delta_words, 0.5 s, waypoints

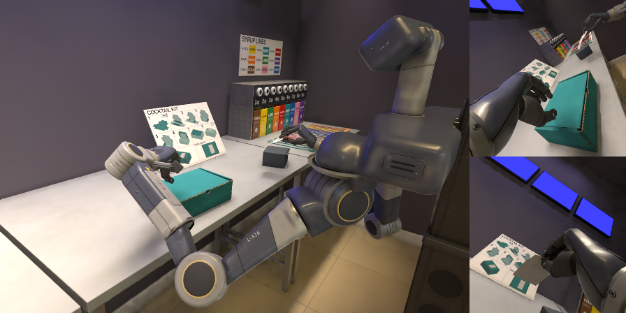R 217 302 1212, -87 31 39, -28 -95 13, 0, tips 15 42 123, 22 52 125, 5 53 125, -12 52 121, -28 49 109. L -169 330 816, 13 83 55, -19 56 -81, 23, tips 15 -28 124, 21 -66 125, 4 -67 125, -12 -67 121, -28 -69 109. Base. Camera 1368, 1 31 95, 100 -4 0

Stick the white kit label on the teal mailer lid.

R left 55 up 4 near 78 tipnear 2 cw 3 tipright 4t502512495i498491496m499496498r500500499l500500500 L left 12 down 5 away 22 tipnear 1 ccw 1 close 2t500500500i500502500m500501500r500503500l500503500 B500500500
